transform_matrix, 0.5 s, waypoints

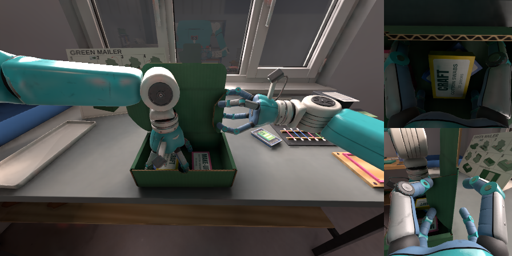R 471 -81 885, 18 98 -4, 68 -16 -72, 66, tips 0 -40 124, 40 0 123, 0 39 123, -41 0 123. L 407 60 751, 0 0 -100, -71 70 0, 126, tips 0 76 121, 76 0 121, 0 -76 121, -76 0 121. Base. Head 0 35. Camera 164 0 1042, 82 0 -57, 0 -100 0
right matrix: 0.712 0.677 0.184 0.471 -0.103 -0.159 0.982 -0.081 0.695 -0.718 -0.044 0.885; gripper: 0.066; thumb: 0.000 -0.040 0.124; index: 0.040 0.000 0.123; middle: 0.000 0.039 0.123; ring: -0.041 0.000 0.123
left matrix: -0.704 -0.710 -0.002 0.407 -0.710 0.704 -0.002 0.060 0.003 0.000 -1.000 0.751; gripper: 0.126; thumb: 0.000 0.076 0.121; index: 0.076 0.000 0.121; middle: 0.000 -0.076 0.121; ring: -0.076 0.000 0.121
base: 0.000 0.000 0.000
head: -0.001 0.611

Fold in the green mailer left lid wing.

right matrix: 0.713 0.676 0.185 0.468 -0.103 -0.159 0.982 -0.107 0.693 -0.719 -0.044 0.884; gripper: 0.065; thumb: 0.000 -0.039 0.123; ring: -0.039 0.000 0.123
left matrix: -0.705 -0.709 -0.005 0.406 -0.709 0.705 -0.004 0.061 0.006 0.000 -1.000 0.743; gripper: 0.124; thumb: 0.000 0.070 0.124; index: 0.074 0.000 0.123; middle: 0.000 -0.073 0.122; ring: -0.069 0.000 0.124
